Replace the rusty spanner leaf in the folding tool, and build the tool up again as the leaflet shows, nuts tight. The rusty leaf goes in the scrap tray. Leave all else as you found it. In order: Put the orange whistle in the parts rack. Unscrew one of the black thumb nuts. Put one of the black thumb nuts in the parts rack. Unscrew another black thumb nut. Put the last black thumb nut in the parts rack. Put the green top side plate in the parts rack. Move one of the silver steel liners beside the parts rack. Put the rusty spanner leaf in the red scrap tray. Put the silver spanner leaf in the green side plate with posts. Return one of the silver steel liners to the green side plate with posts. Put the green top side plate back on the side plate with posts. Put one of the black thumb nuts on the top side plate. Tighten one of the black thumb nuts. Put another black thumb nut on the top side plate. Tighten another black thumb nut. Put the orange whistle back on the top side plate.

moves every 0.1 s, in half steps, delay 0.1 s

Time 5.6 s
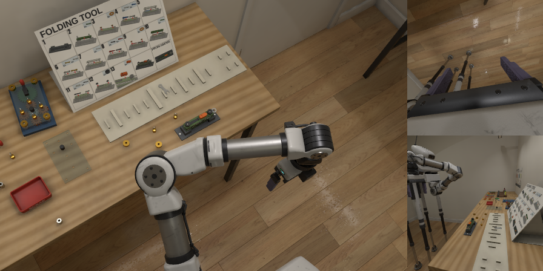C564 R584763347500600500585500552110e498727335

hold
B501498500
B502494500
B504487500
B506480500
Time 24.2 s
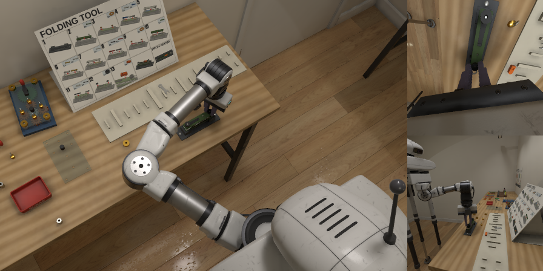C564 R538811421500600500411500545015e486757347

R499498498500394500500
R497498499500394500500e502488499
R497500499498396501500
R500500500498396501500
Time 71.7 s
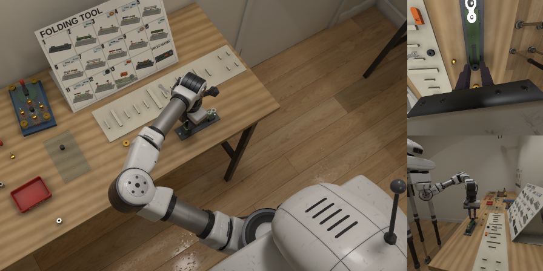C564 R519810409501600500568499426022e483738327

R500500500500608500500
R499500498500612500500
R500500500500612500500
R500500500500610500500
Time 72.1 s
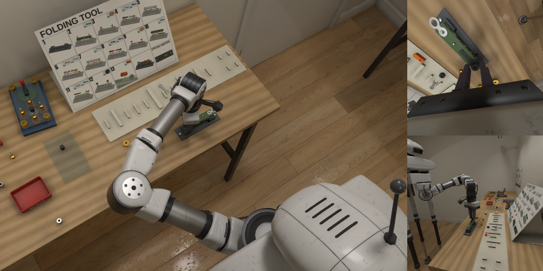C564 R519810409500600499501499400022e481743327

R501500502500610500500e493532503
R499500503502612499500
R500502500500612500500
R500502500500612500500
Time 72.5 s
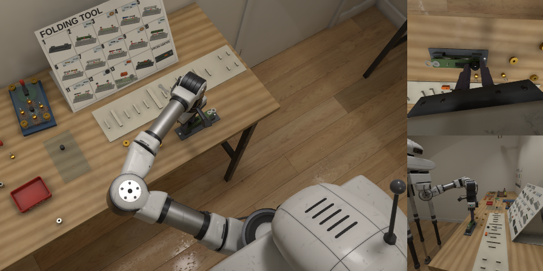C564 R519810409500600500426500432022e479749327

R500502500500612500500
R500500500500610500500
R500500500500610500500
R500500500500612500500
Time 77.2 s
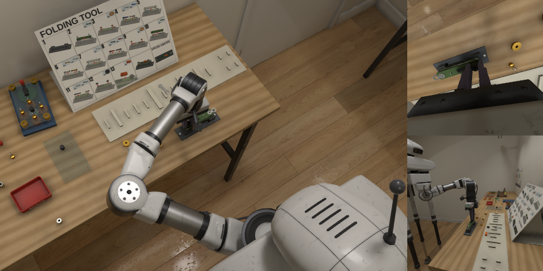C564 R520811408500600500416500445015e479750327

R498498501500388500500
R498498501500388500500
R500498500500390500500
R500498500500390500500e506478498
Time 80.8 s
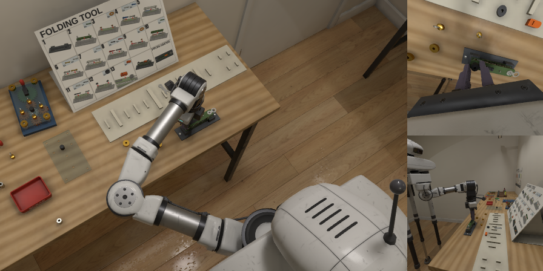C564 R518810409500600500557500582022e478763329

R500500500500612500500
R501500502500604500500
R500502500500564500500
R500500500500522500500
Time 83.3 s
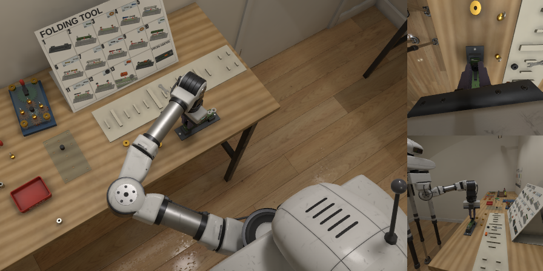C564 R519810408500600500415500553015e478756328

R501500502501390502500
R501500502503388501500
R499500503503388501500
R499500503500388500500
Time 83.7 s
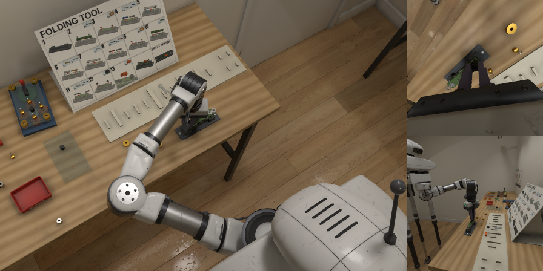C564 R520810408500600499401500484015e479753328

R499500503500388500500
R499500503501388502500e504482499
R497500503501388502500
R497500503503388501500
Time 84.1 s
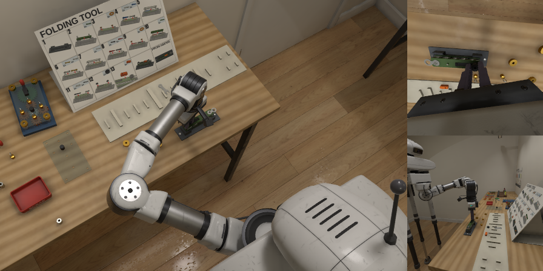C564 R520810409500600499455499411015e480747328

R496500501503388501500
R496500501501390502500
R498500501500390500500
R498500501500396500515
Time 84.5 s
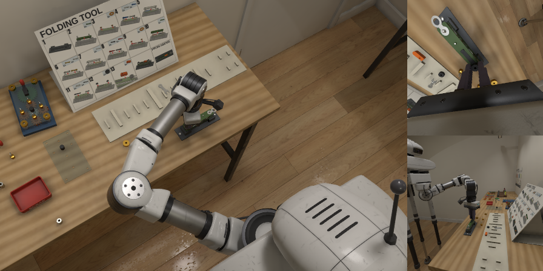C564 R519810409500600499535499406015e482741327

R498500501500434500507
R498500501501476502500
hold
hold
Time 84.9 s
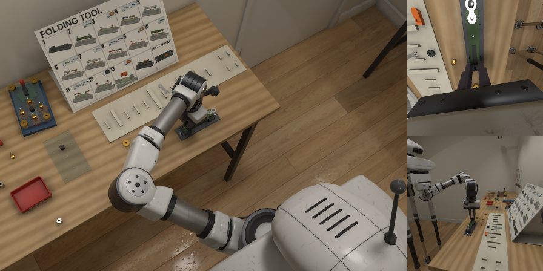C564 R519810409500600500569500428025e483738327

hold
hold
hold
R500500500500546500500e493518498
R499500498499592498500
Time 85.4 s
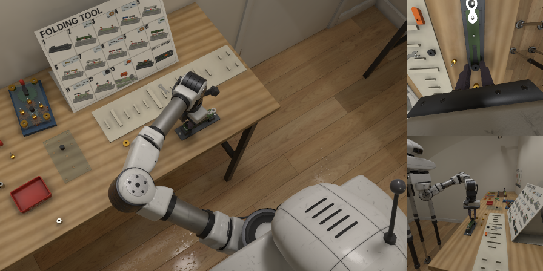C564 R519810409500600500569500428022e483738327

R499502498499610498500
R500500500500612500500
R502502499501612502500
R501502497500610500500
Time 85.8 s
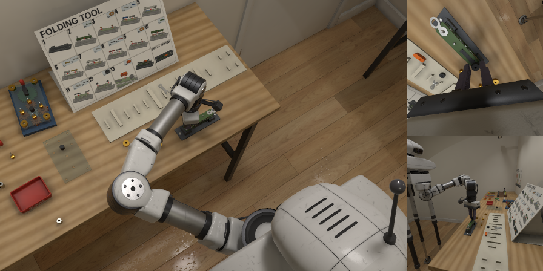C564 R519810409500600500501500400022e481744327

R499500498500610500500
R500498500500612500500e492532501
R500498500500612500500
R500500500500612500500
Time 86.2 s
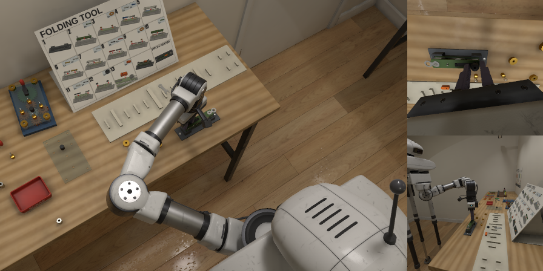C564 R520810408500600500420500440022e479752327

R500500500500612500500
R500500500500610500500
R501500502500610500500
R501502502500612500500
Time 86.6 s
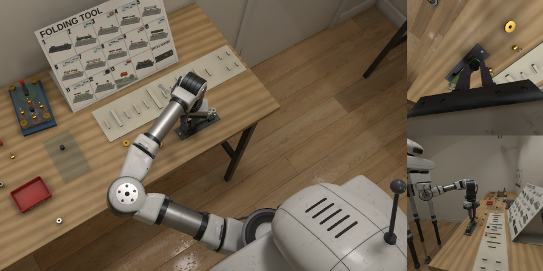C564 R519810408500600500402500519022e478755328

R500502500500612500500
R500502500500612500500
R500500500500612500500
R498500501500610500500
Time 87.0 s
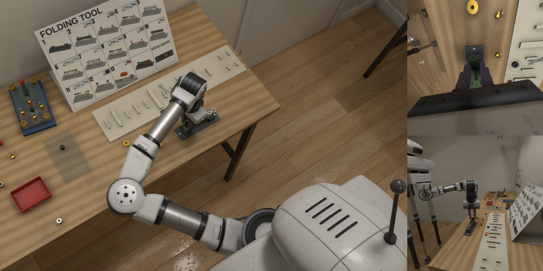C564 R519810408500600500440500580022e478758328

R498500501500610500500e499520503
R500500500500612500500
R502500499500612500500
R502498499500612500500
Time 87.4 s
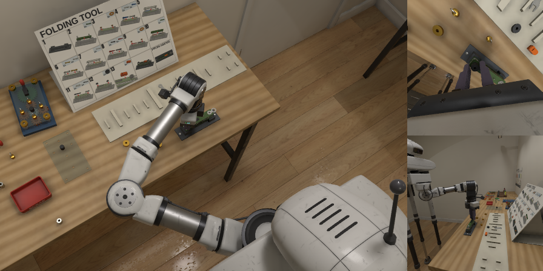C564 R518810408500600501519499598022e478762328

R500498500500612500500
R500500500500610500500
R500500500500610500500
R500498500501604502500
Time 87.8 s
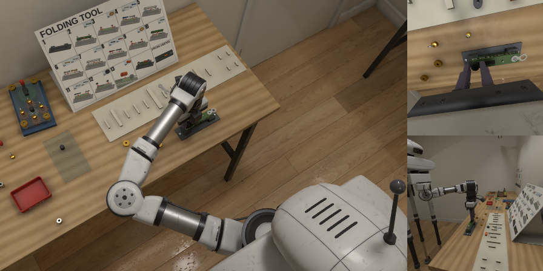C564 R518810409501600500585499552022e478764329

R498498501501566502500
R500500500
hold
R500502500500500500478
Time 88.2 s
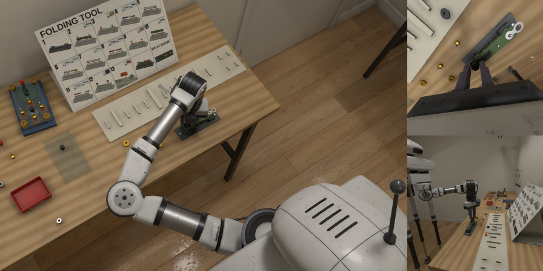C564 R518810409500600500600500505022e478765329

hold
R500500500
hold
hold
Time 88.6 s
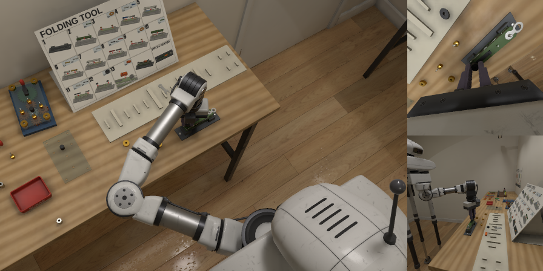C564 R518810409500600500600500504015e478765329

hold
R500500500500492500500
R500498500500454500500e501500502
R500498500500412500500
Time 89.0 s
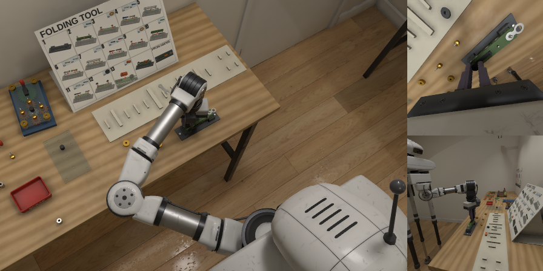C564 R518810409500600500599500511015e478765329

R500500500500392500500
R500500500500388500500
R498500501500388500500
R498500501500390500500
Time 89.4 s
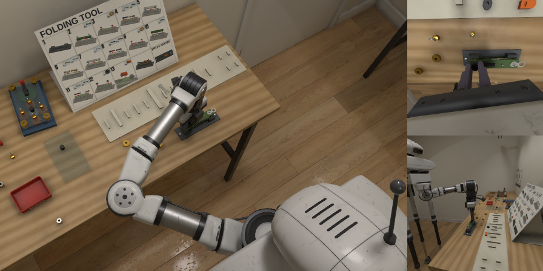C564 R518810408500600500553500585015e478762329

R500500500500390500500
R500502500500388500500e499496496
R500502500500388500500
R499500503500388500500
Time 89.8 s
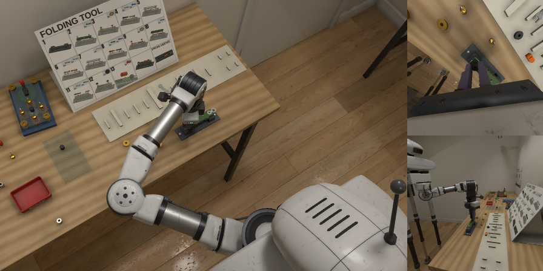C564 R518810408500600500483500599015e478760329

R499500503500388500500
R500500500503388501500
R500500500503390501500
R498500501500390500500
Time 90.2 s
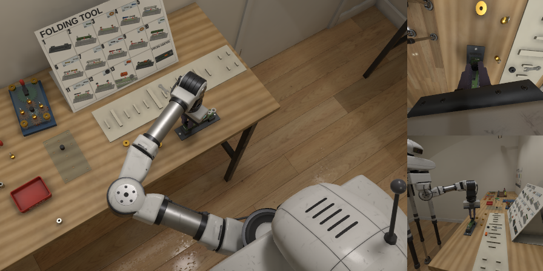C564 R519810408500600500416500554015e478757328

R498500501500388500500
R500500500501388502500
R500500500501388502500
R500500500500388500500e503484497
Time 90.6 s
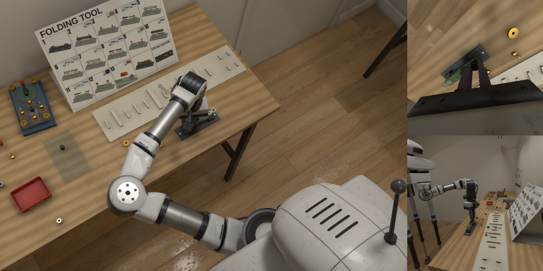C564 R519810408500600500404500474015e479753328

R498500501500388500500
R498500501500388500500
R500500500500390500500
R500500500500390500500
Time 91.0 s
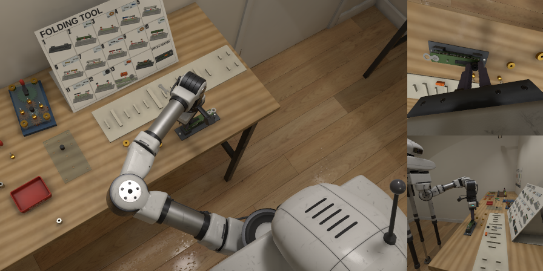C564 R519810409500600500455500411015e480748327

R497498499500388500500e506478498
R497496499500388500500
R499498498498388501500
R500498500498396501500
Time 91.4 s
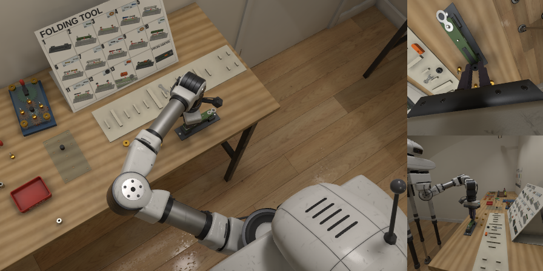C564 R519809409501600500536500407015e481743326

R500498500498436501500
R498498501500478500500
R500500500500496500500
hold
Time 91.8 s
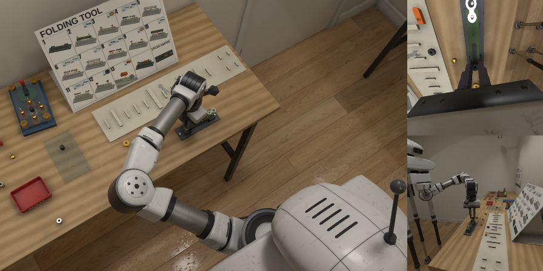C564 R519809409501600500569499428015e482738326

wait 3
R500498500
R500494500
R499492498
R497492499
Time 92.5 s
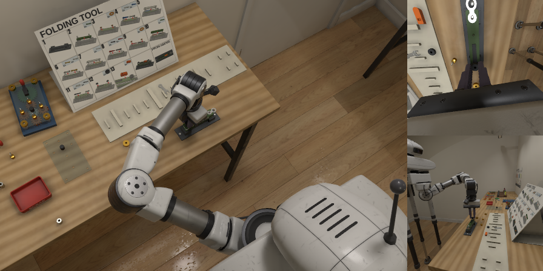C564 R519809409501600500569499428015e483738326

hold
hold
hold
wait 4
R491500504500502500500
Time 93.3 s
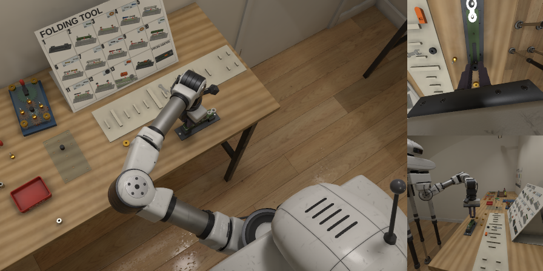C564 R518808409501600500569499428015e483738326

R478500511500504500500
R459504516500506500500
R440506524500508500500
R419508530501512502500
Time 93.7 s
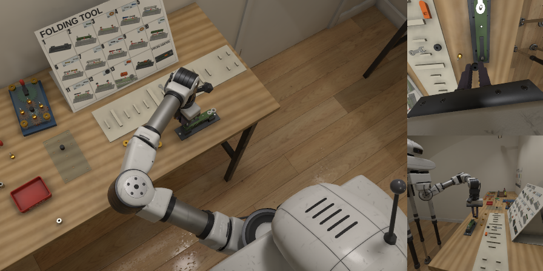C564 R512808412501600500566499425015e482739326

R406508535501514502500
R408510534501514502500
R421512529500512500500
R441520519500510500500
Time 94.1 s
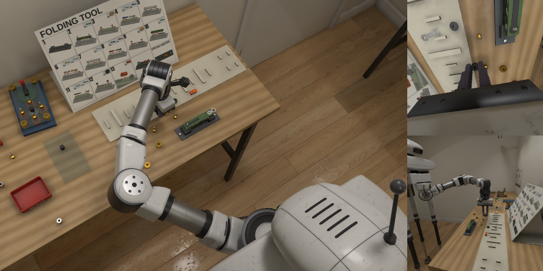C564 R491810419501600499558499418015e481745329

R459530512501506502500
R479540506e493532505
R495544504e494530502
R501534502
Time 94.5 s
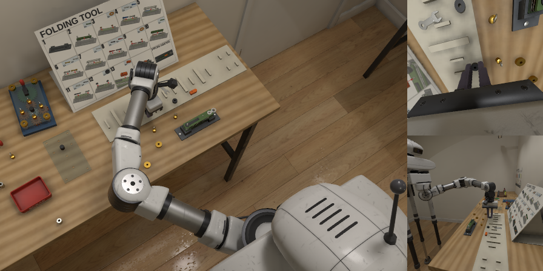C564 R486817421500600499556499417015e480749331

R500520500
hold
hold
R500502500500502500514
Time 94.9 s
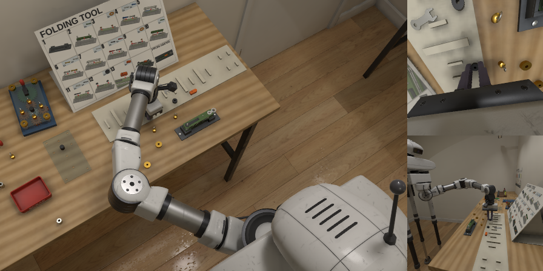C564 R486821421500600500556500417015e480752331

R500502500500502500509
hold
hold
R500502500
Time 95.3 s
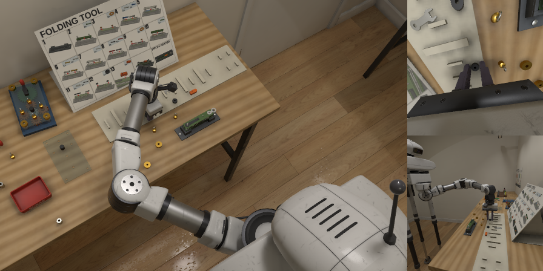C564 R486821421500600500555500416028e480752331

hold
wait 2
R500488500
R502476499500500500507
R508462499
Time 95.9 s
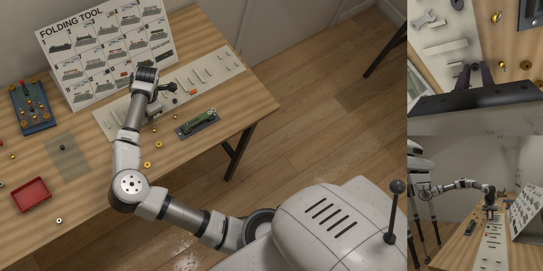C564 R486820421500600500555500416024e480752331

R523456497
R548464492
R574476486
R596480486
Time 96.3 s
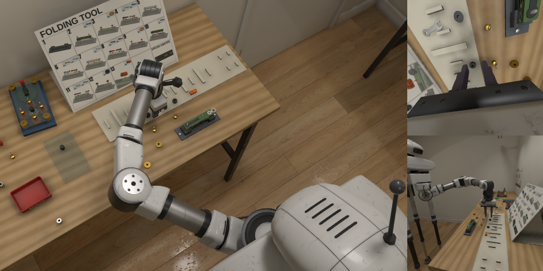C564 R491812420500600500555500417031e481747330

R606478486
R608482485
R604486487
R587488491
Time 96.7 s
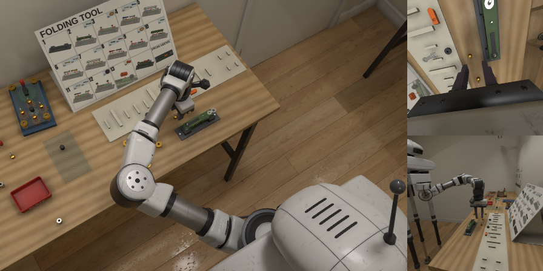C564 R513808417499600500555500417031e483741331

R564490494
R539498495
R518506497
hold
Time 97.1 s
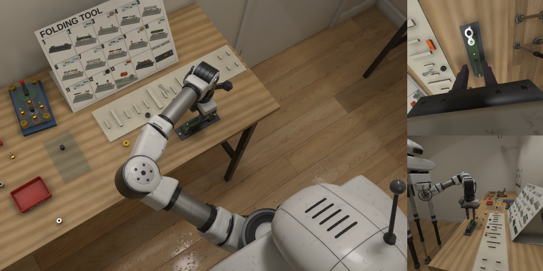C564 R527806415500600500555500417031e486738335

hold
hold
R500500500
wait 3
R501506502
R501512502
